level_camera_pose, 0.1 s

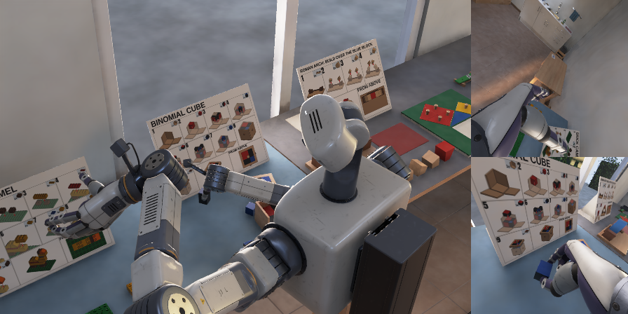R -75 1391 1518, -32 94 13, 37 0 93, 13, tips 15 26 124, 15 66 125, 7 44 67, -9 40 59, -21 40 53. L -328 871 926, -77 34 54, 43 -35 83, 96, tips 15 12 123, 21 -106 124, 4 -106 125, -13 -107 122, -28 -104 102. Base. Camera 2225, 1 63 78, 100 -1 0
R481848629468594513537500593013t500500500i500500500m500500500r500500500l500500500 L418718481423534554543465583096t500500500i500500500m500500500r500500500l500500500 B500500500

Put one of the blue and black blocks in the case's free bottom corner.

R489837627470594514542500591000t501516496i502484496m500500498r500501498
